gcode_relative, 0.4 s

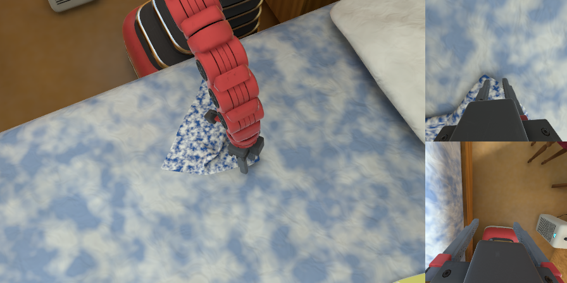R 640 101 779, 0 0 -100, 0 -100 0, 80. L 170 716 647, -10 14 -98, 81 59 0, 28. Camera 419 997 1617, -19 -35 -92, -90 43 2

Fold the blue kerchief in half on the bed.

T2 G91 G1 X-0.2 Y-0.7 Z-10.2
